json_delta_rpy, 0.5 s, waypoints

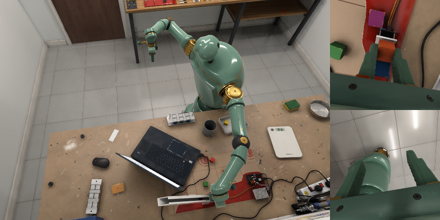R 399 -392 912, 0 0 -100, -29 -96 0, 68. L 507 674 823, -15 4 -99, 30 95 -1, 24. Base. Camera 846 709 2036, -24 -47 -85, -89 45 0

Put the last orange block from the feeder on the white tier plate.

{"right": {"position": {"x": -0.9, "y": 0.2, "z": 0.7}, "rotation": {"roll": 0.1, "pitch": -0.5, "yaw": 0.0}}, "left": {"position": {"x": -26.0, "y": 7.8, "z": 33.3}, "rotation": {"roll": -0.9, "pitch": -4.2, "yaw": 0.1}, "grip": 0.00}, "base": {"forward": -0.1, "left": -0.1, "turn_left": 0.0}}
